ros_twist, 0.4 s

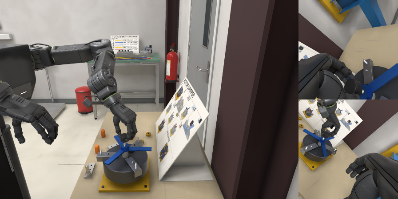R 442 -221 274, 0 0 -100, 91 42 0, 55, tips 12 5 105, 18 73 105, 3 73 105, -10 73 102, -23 75 91. L 580 -5 165, 0 0 -100, -97 26 0, 23, tips 11 -18 105, 20 -53 105, 5 -53 106, -8 -36 47, -18 -35 43. Base. Camera 816 -560 542, -24 90 -38, 97 26 -1

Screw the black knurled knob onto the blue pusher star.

right_twist: {linear: {x: 0.000, y: 0.000, z: 0.000}, angular: {x: 0.00, y: 0.00, z: 0.00}}
right_gripper: {position: 0.055}
right_thumb: {thumb_x: 0.000, thumb_y: 0.000, thumb_z: 0.000}
right_index: {index_x: 0.000, index_y: 0.000, index_z: 0.000}
right_middle: {middle_x: 0.000, middle_y: 0.000, middle_z: 0.000}
right_ring: {ring_x: 0.000, ring_y: 0.000, ring_z: 0.000}
right_little: {little_x: 0.000, little_y: 0.000, little_z: 0.000}
left_twist: {linear: {x: -0.001, y: -0.001, z: -0.010}, angular: {x: 0.00, y: 0.00, z: 0.00}}
left_gripper: {position: 0.008}
left_thumb: {thumb_x: 0.000, thumb_y: 0.000, thumb_z: 0.000}
left_index: {index_x: 0.000, index_y: 0.000, index_z: 0.000}
left_middle: {middle_x: 0.000, middle_y: 0.000, middle_z: 0.000}
left_ring: {ring_x: 0.000, ring_y: 0.000, ring_z: 0.000}
left_little: {little_x: 0.000, little_y: 0.000, little_z: 0.000}
cmd_vel: {linear: {x: 0.000, y: 0.000}, angular: {z: 0.000}}
